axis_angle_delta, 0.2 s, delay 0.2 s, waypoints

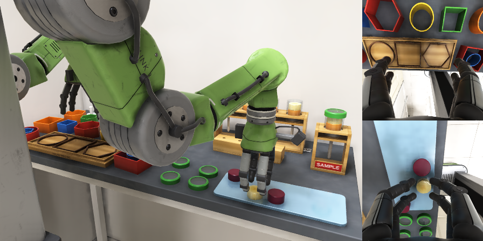R 347 -279 41, 0 0 -100, -100 1 0, 28, tips 19 -22 147, 18 22 147, -18 22 147, -18 -22 147. L 393 263 137, 0 0 -100, 0 -100 0, 126, tips 18 74 147, 18 -74 147, -18 -74 147, -18 74 147. Base. Camera -251 -391 387, 85 43 -31, 44 -90 -2

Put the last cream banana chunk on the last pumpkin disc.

right position: -0.1 0.2 -1.4; rotation: 0.34 -0.60 0.73 0.5; gripper: 2.7; thumb: 0.0 0.0 0.0; index: 0.0 -0.1 0.0; middle: 0.0 -0.1 0.0; ring: 0.0 0.1 0.0
left position: -0.1 0.0 0.0; rotation: -0.16 -0.97 0.18 0.1
base: 0.0 0.0 0.0
